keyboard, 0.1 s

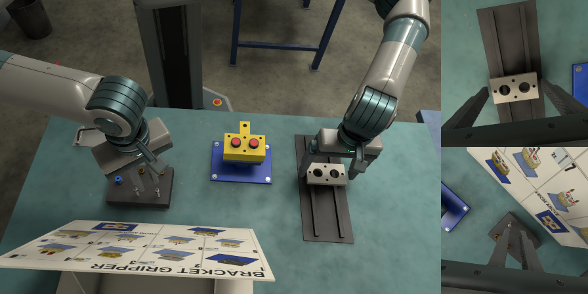R -137 632 288, 0 100 0, -83 0 -55, 22. L 297 725 361, 0 100 0, -100 0 5, 116. Base. Camera 756, 3 86 51, 100 -3 0

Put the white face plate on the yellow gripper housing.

L> d1 f1 x40
